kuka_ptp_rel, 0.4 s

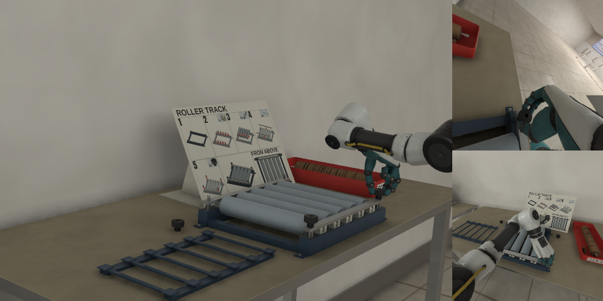R joints 42 30 46 -11 -108 114, 417 -595 91, 0 0 -100, -77 -64 0, 22, tips 16 28 124, 24 65 125, 5 64 125, -10 43 56, -22 41 51. Torso joints 428. Base. Camera 90 1221 532, 39 -90 -19, -91 -40 5

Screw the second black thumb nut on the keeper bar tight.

PTP_REL {A1 0.11, A2 -0.07, A3 -0.17, A4 -0.11, A5 0.05, A6 0.01}
GRIP(27.1)
SET_thumb({thumb_x -0.2, thumb_y -42.0, thumb_z 18.1})
SET_index({index_x 1.9, index_y 25.0, index_z 8.2})
SET_middle({middle_x -1.0, middle_y 22.3, middle_z 8.9})
